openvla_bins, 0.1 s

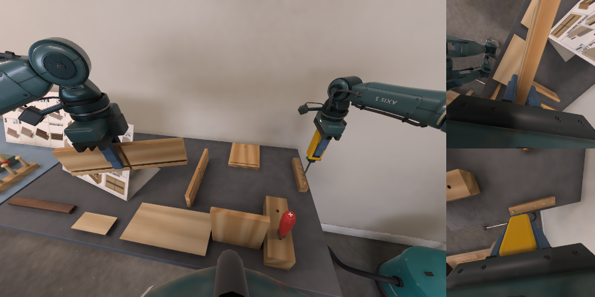R 336 -3 567, 0 78 62, 18 -62 77, 42. L -246 28 375, 0 78 63, -14 -62 77, 15. Base. Head 2 39. Camera 553, 0 -78 -63

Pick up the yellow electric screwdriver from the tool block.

128 128 128 128 128 128 74 128 128 128 128 128 128 0 128 128 128 128 128
